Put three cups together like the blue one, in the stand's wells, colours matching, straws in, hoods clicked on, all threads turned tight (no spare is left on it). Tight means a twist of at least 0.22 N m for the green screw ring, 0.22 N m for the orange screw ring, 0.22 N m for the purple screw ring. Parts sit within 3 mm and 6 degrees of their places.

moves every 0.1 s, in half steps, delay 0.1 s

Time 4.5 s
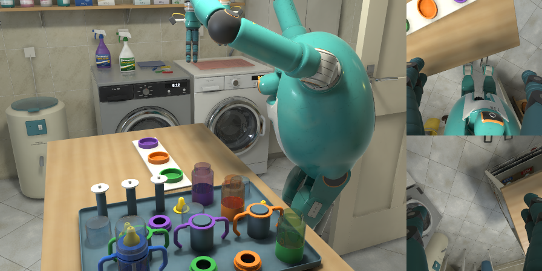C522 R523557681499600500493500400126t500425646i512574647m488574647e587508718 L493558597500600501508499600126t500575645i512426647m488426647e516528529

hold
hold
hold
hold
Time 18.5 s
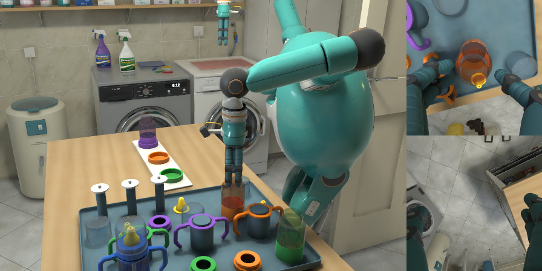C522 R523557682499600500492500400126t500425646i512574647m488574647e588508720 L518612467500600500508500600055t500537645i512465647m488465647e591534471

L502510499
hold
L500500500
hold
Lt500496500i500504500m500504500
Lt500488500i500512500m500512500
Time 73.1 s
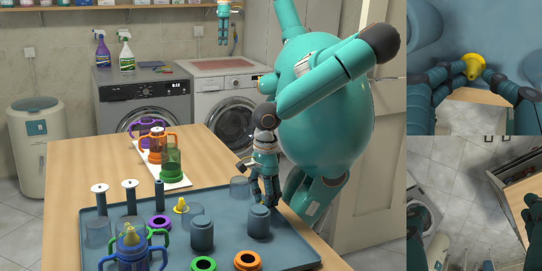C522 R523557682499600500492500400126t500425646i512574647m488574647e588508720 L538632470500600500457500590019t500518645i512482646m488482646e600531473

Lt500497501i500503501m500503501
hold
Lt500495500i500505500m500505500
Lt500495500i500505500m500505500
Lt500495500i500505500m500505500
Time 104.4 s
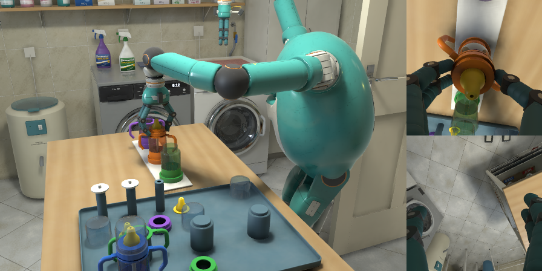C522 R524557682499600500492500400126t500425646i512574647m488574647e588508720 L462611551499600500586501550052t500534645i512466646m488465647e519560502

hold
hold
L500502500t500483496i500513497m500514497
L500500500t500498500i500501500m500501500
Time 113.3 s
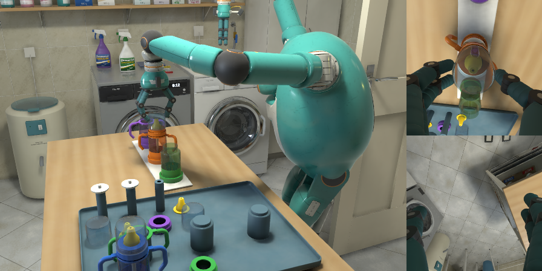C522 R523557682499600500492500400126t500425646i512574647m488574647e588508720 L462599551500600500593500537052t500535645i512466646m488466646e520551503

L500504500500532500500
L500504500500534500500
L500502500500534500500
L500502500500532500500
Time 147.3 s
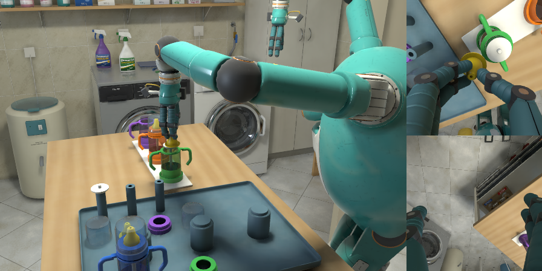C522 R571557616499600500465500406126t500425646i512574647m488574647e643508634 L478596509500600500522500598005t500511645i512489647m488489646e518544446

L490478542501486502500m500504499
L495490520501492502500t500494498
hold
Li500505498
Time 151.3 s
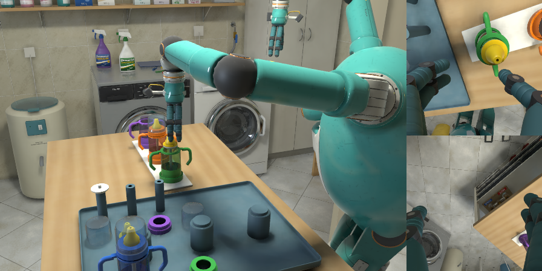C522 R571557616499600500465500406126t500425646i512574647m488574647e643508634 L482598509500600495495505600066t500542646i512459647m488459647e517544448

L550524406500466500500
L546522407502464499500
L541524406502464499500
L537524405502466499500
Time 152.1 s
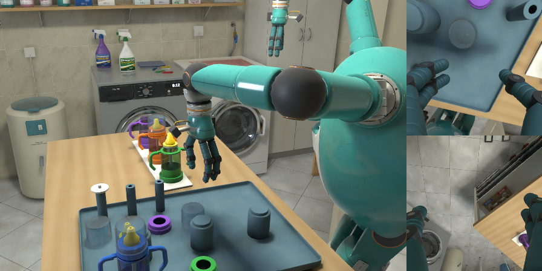C522 R571557616499600500465500406126t500425646i512574647m488574647e643508634 L500609464501600498442503581068t500543646i512458647m488458647e545542407

L514524399502466499500
L508524398502464499500
L504526398501464502500
L499528395501466502500
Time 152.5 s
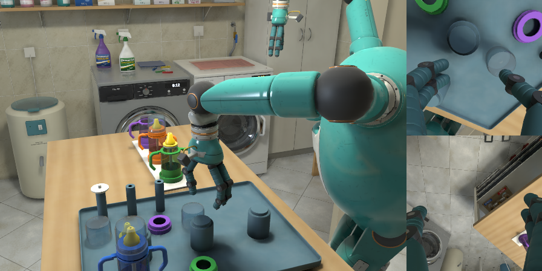C522 R571557616499600500465500406126t500425646i512574647m488574647e643508634 L502615442501600499422501563068t500543646i512458647m488458647e560539398

L496528398501466502500
L495536404501468502500
L493542413500472500500
L494538431498476501500
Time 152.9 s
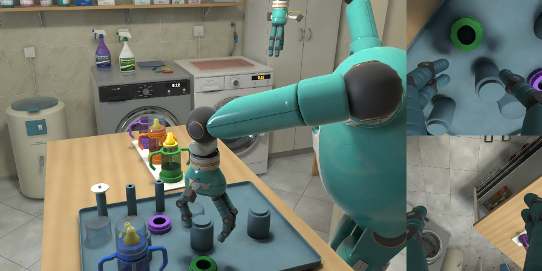C522 R571557616499600500465500406126t500425646i512574647m488574647e643508634 L501622423501600500411500545068t500543646i512458647m488458647e566538396

L496526453499484502500
L498512476
L500504492500498500500
hold
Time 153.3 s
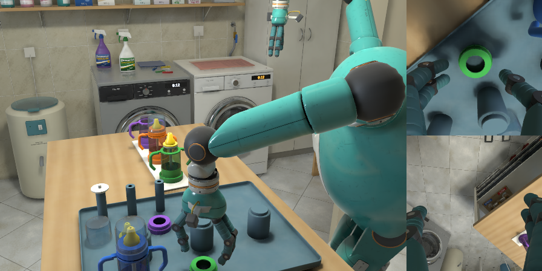C522 R571557616499600500465500406126t500425646i512574647m488574647e643508634 L500627414500600500407500536068t500543646i512458647m488458647e566538396

hold
L497516503
L495532503
L496538501
L498536499
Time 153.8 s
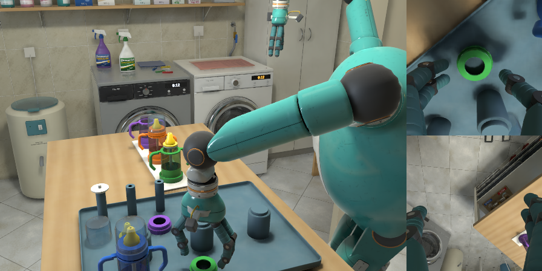C522 R571557616499600500465500406126t500425646i512574647m488574647e643508634 L499630414500600500407500536068t500543646i512458647m488458647e564539396

L498530501
L500522500
L500512500
hold
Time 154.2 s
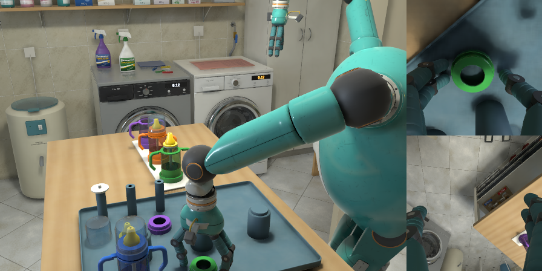C522 R571557616499600500465500406126t500425646i512574647m488574647e643508634 L499637414500600500407500535068t500543646i512458647m488458647e562541397

hold
L502500499t500492500i500508500m500508500
Lt500488500i500512500m500512500
Lt500488500i500512500m500512500
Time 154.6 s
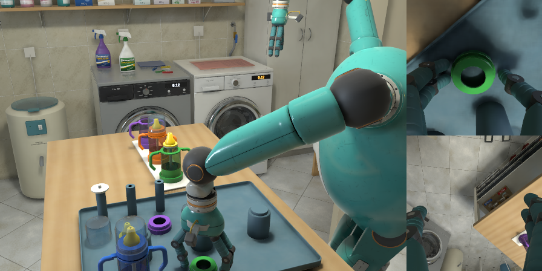C522 R571557616499600500465500406126t500425646i512574647m488574647e643508634 L499637414500600500407500536061t500540646i512462647m488462647e562541397

Lt500492498i500506499m500505499
Lt500484496i500510498m500509498
Lt500477493i500516496m500515496
Lt500478494
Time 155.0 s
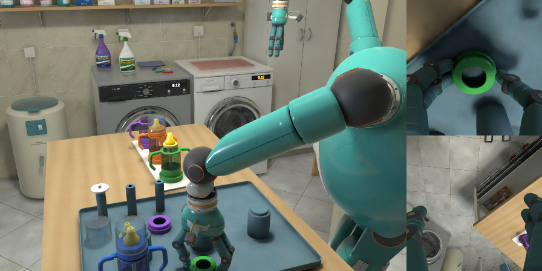C522 R571557616499600500465500406126t500425646i512574647m488574647e643508634 L499637414500600500407500536053t500536645i512465647m488466647e562541397

L500498500t500477494i500519496m500518496
L499478502
L498454507500498500500
L496428518500494500500
L492414533500488500500
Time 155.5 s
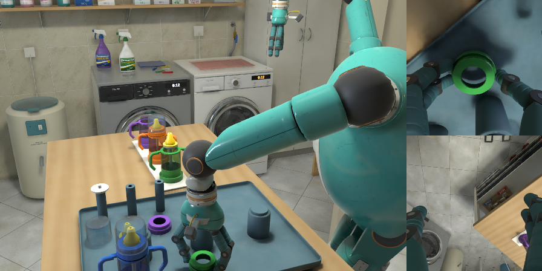C522 R571557616499600500465500406126t500425646i512574647m488574647e643508634 L499632415500600500406500535052t500535645i512465647m488466647e564540397

L488418555500482500500
L482434573500476500500
L478454589500470500500
L476468597500466500500
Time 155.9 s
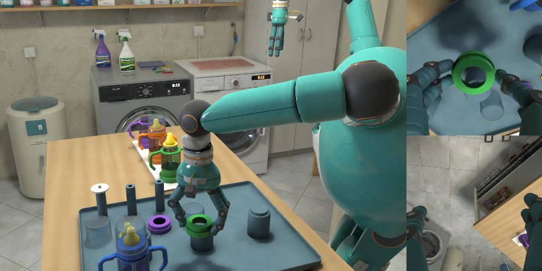C522 R571557616499600500465500406126t500425646i512574647m488574647e643508634 L497615426500600500403500523052t500535645i512465647m488466647e564538397

L477474599500466500500
L477474599500466500500e439508535
L477476601500466500500e437502542
L475474600500466500500
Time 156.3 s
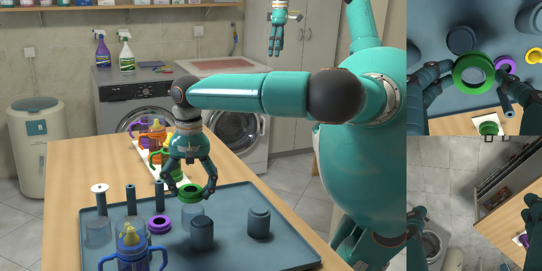C522 R571557616499600500465500406126t500425646i512574647m488574647e643508634 L492609448500600500400500497052t500535645i512465647m488466647e551541403

L477478601500464500500
L475474602501466502500
L477474599501466502500
L477474601500466500500
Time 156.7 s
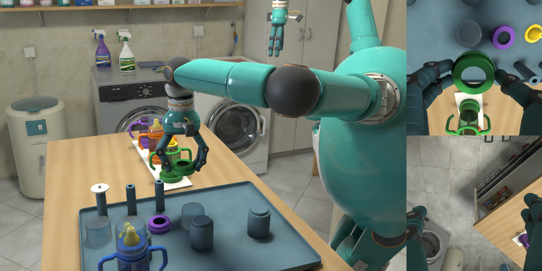C522 R571557616499600500465500406126t500425646i512574647m488574647e643508634 L487603470500600500404500472052t500535645i512465647m488466647e537542414

L477474601500466500500
L477476599500466500500e451492581
L475476600501466502500e457488586
L477476599501466502500e462492589
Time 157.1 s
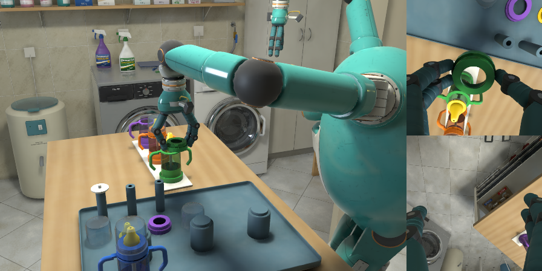C522 R571557616499600500465500406126t500425646i512574647m488574647e643508634 L481596495500600500416500445052t500535645i512465647m488466647e523541436

L480482596501466502500e469494587
L480492590502470501500
L485508566500478500500
L490520540500482500500
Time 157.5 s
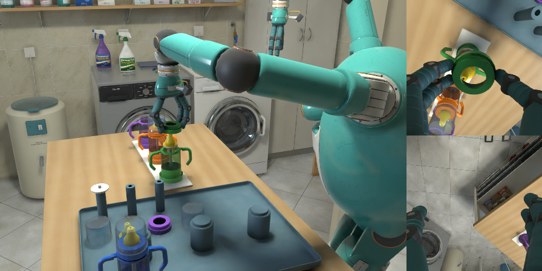C522 R571557616499600500465500406126t500425646i512574647m488574647e643508634 L477593513500600500430500429052t500535645i512465647m488466647e518540450

L494516518501466502500
L499506504501444502500
L502500499501420502500
L502500499500406500500
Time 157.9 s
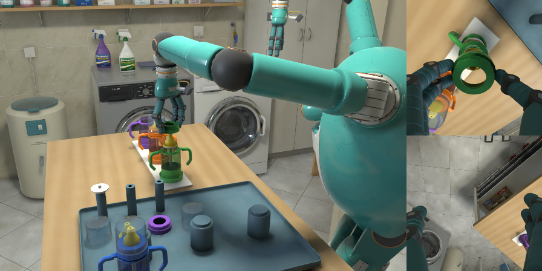C522 R571557616499600500465500406126t500425646i512574647m488574647e643508634 L476596518500600500452500412052t500535645i512465647m488466647e516541455

L500500500500412500500
L500500500500432500500
L500500500500462500500
L500500500500488500500
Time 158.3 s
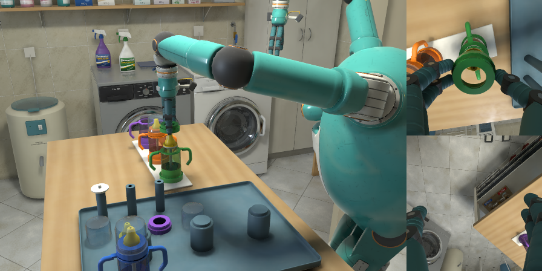C522 R571557616499600500465500406126t500425646i512574647m488574647e643508634 L476596518500600500512500401052t500535645i512465647m488466647e517540455

L500500500
hold
L500502500500500500500
L499516498
L498532499
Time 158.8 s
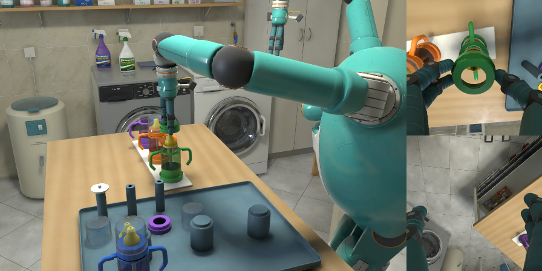C522 R571557616499600500465500406126t500425646i512574647m488574647e643508634 L476596518500600500517500401052t500535645i512465647m488466647e517540455

L498536501
L500532500
L500524500
L500514500
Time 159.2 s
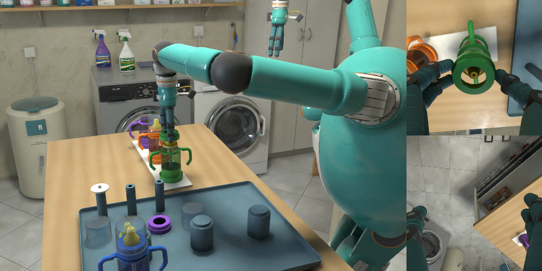C522 R571557616499600500465500406126t500425646i512574647m488574647e643508634 L476603518500600500517500401052t500535645i512465647m488466647e516544455

hold
hold
hold
L500502500
L502504499
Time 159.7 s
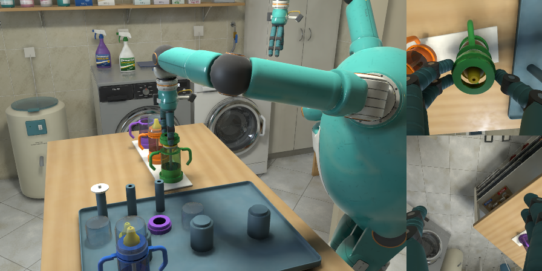C522 R571557616499600500465500406126t500425646i512574647m488574647e643508634 L476605518500600500517500401052t500535645i512465647m488466647e516544455

L502506499
L500504500
L500504500
L500506500
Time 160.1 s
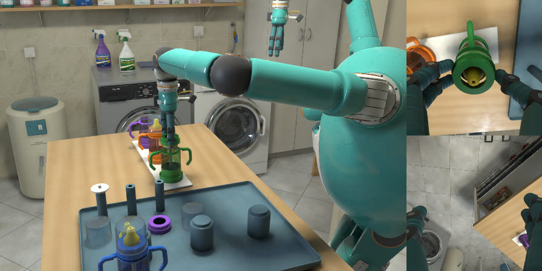C522 R571557616499600500465500406126t500425646i512574647m488574647e643508634 L476606518500600500517500401052t500535645i512465647m488466647e516545455

L500508500
L500506500
L500504500
L500504500
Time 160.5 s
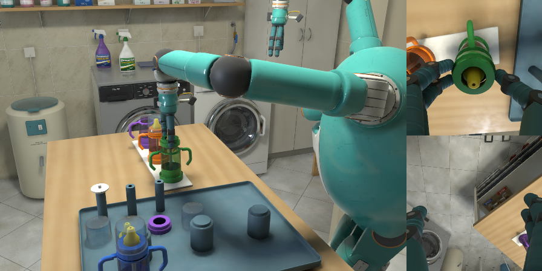C522 R571557616499600500465500406126t500425646i512574647m488574647e643508634 L476607518500600500517500401052t500535645i512465647m488466647e516545455

L500506500
L500508500
hold
hold
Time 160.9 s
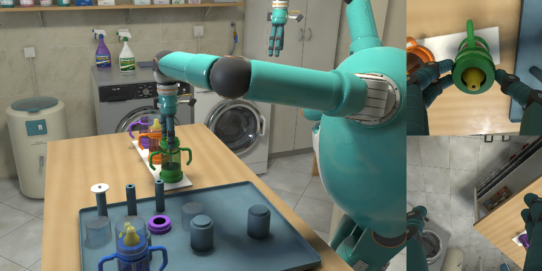C522 R571557616499600500465500406126t500425646i512574647m488574647e643508634 L476608518500600500517500401052t500535645i512465647m488466647e516546455

L500498500
hold
hold
L500500500
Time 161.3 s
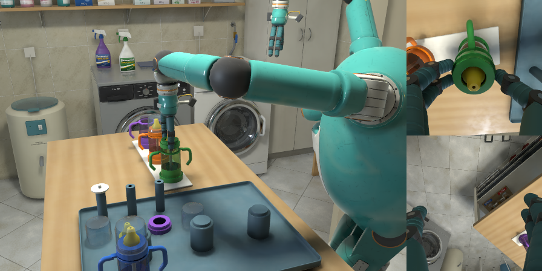C522 R571557616499600500465500406126t500425646i512574647m488574647e643508634 L476608518500600500517500401052t500535645i512465647m488466647e515546455

hold
hold
L500500500500510500500
L499502498500528500500
L499504498500540500500
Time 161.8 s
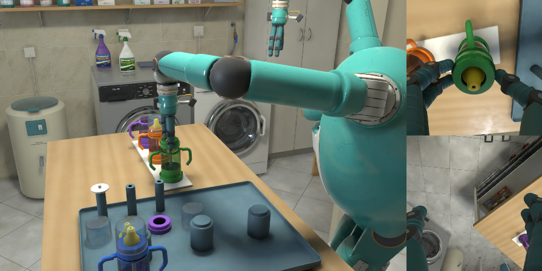C522 R571557616499600500465500406126t500425646i512574647m488574647e643508634 L476608518500600500511500401052t500535645i512465647m488466647e515546455

L499504498500544500500
L502502499500546500500
L502502501500544500500
L501504502500544500500
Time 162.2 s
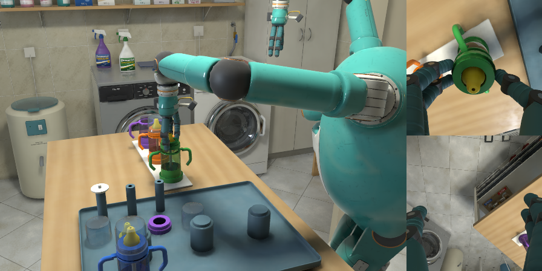C522 R571557616499600500465500406126t500425646i512574647m488574647e643508634 L476609518500600500478500402052t500535645i512465647m488466647e515547454

L501504502500544500500
L499504502500544500500
L499502502499544498500
L498502501499544498500
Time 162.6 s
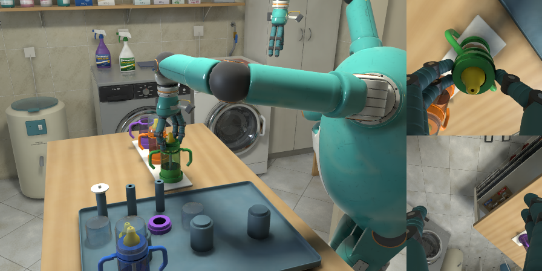C522 R571557616499600500465500406126t500425646i512574647m488574647e643508634 L476610519500600500447500415052t500535645i512465647m488466646e515548454

L498504501500546500500
L498504501500546500500
L499502498500544500500
L501502498500534500500
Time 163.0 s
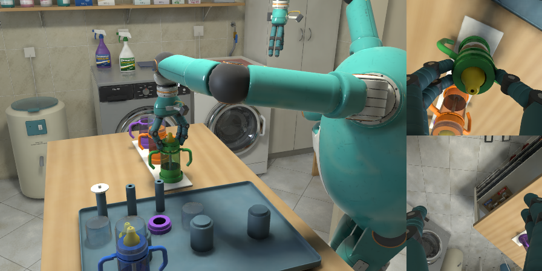C522 R571557616499600500465500406126t500425646i512574647m488574647e643508634 L475610519500600500422500438052t500535645i512466647m488466646e515549455

L500502500500516500500
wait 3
L500504500
hold
hold
L500506500
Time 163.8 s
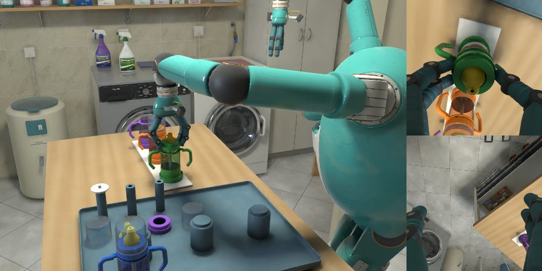C522 R571557616499600500465500406126t500425646i512574647m488574647e643508634 L476610519500600500415501447052t500535645i512466647m488466646e515549454

L500506500500514500500
L500506500500536500500
L500506500500560500500
L500506500500578500500
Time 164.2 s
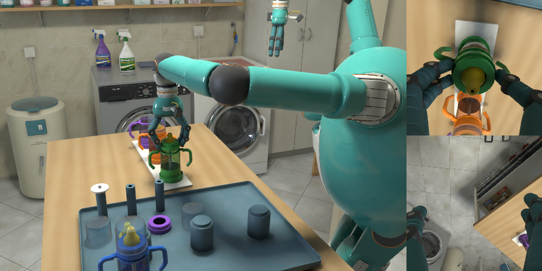C522 R571557616499600500465500406126t500425646i512574647m488574647e643508634 L475610519500600501407501464052t500535645i512466647m488466646e515550454

L501506502498586501500
L502506501498590501500
L502504501500592500500
L500506500500592500500
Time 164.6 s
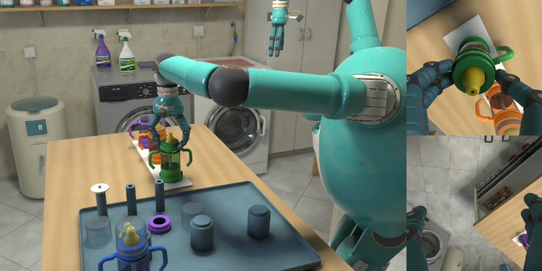C522 R571557616499600500465500406126t500425646i512574647m488574647e643508634 L476610519500600500407500536052t500535645i512466647m488466646e515551454

L500506500500590500500
L502504501499590498500
L502504501499590498500
L500506500502590499500
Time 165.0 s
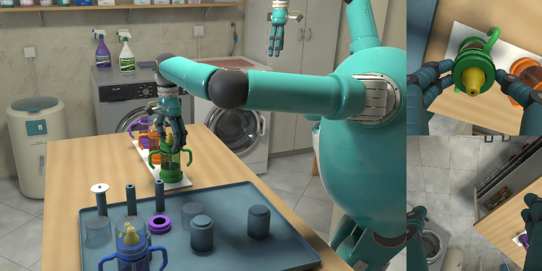C522 R571557616499600500465500406126t500425646i512574647m488574647e643508634 L476610519500600500443500582052t500535645i512465647m488466646e515552455

L500506500502590499500
L502506499499590498500
L502506499499592498500
L502506499502590499500
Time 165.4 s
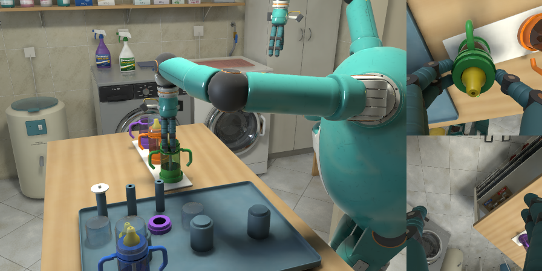C522 R571557616499600500465500406126t500425646i512574647m488574647e643508634 L476610519500600500507500600052t500535645i512465647m488466646e514553454

L502506499502590499500
L502504499499590498500
L502506499499590498500
L500506500501592498500
